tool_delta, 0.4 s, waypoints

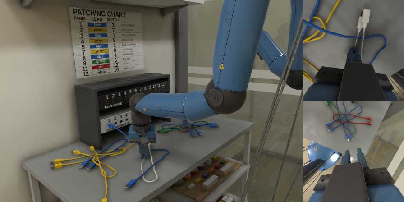R 374 176 1159, -33 92 21, 14 -17 97, 24. L -43 422 862, 1 96 26, 100 0 -6, 3. Base. Camera 437, -1 24 97, 100 4 0

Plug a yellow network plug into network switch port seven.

L433460472491500531497 B500500500
